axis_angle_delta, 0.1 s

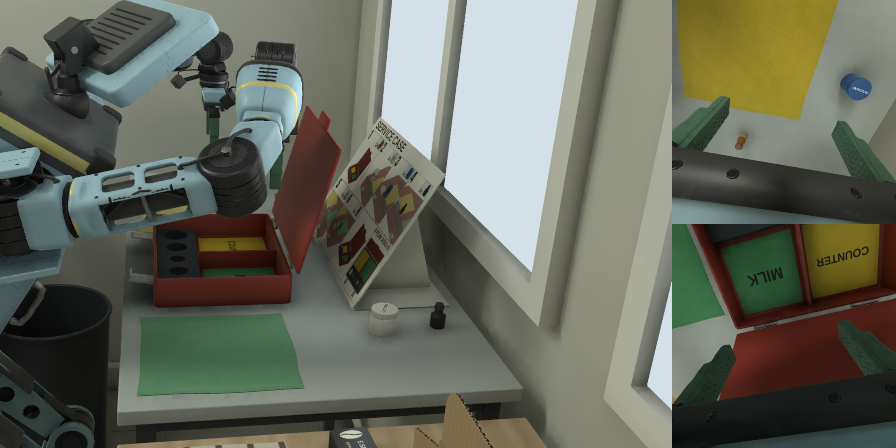R 499 -16 1061, 0 0 -100, 0 100 0, 110. L 419 429 1008, 0 0 -100, 0 100 0, 110. Base. Camera 284 -1492 1533, 21 91 -36, 98 -20 7

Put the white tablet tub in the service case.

right position: -0.1 -0.2 0.0; rotation: 0.94 -0.32 -0.10 0.1
left position: -0.1 -0.2 0.1; rotation: 0.91 -0.39 0.12 0.1
base: 0.5 0.8 0.1
